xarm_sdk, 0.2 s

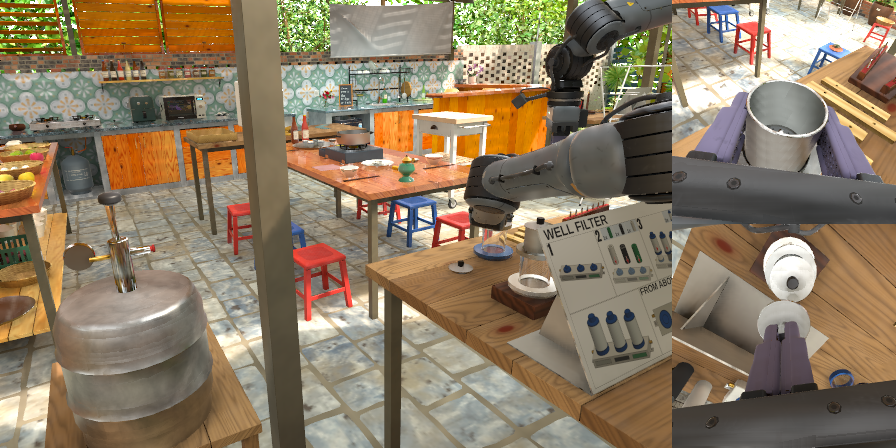R 438 -39 1144, 1 0 -100, 77 -64 0, 5. L 739 -165 938, 67 -69 -26, -72 -70 0, 61. Base. Camera -286 798 1354, 87 -38 -32, -41 -91 -3
right.set_servo_cartesian([437.9, -39.5, 1143.8, 179.7, -0.2, 50.0])
right.set_gripper_position(44)
left.set_servo_cartesian([739.3, -165.1, 938.0, 179.8, -75.0, -45.6])
left.set_gripper_position(548)
base.move(0.0, 0.0, 0.0)

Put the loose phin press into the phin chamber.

right.set_servo_cartesian([437.9, -39.5, 1143.9, 179.7, -0.2, 50.0])
right.set_gripper_position(1)
left.set_servo_cartesian([739.3, -165.2, 941.5, 179.9, -75.0, -45.6])
left.set_gripper_position(488)
base.move(0.0, 0.1, 0.0)
